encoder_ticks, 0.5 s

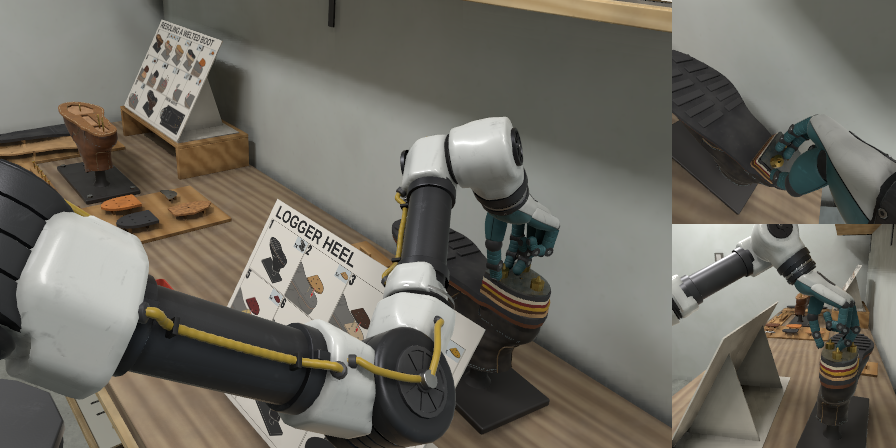R joints 29 49 86 23 -86 35, 496 -594 237, 0 -2 -100, 73 -68 1, 24, tips 15 27 125, 24 68 126, 6 64 125, -10 40 66, -22 39 59. Torso joints 405. Base. Camera -270 -427 658, 89 9 -44, 12 -99 4
2380,2601,3021,2314,1074,2442,24,15,27,125,24,68,126,6,64,125,-10,40,66,-22,39,59,405,0,0,2048

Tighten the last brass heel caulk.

2447,2697,2874,2779,1136,1777,21,15,28,125,24,64,125,6,66,125,-10,41,66,-21,38,59,405,0,0,2048
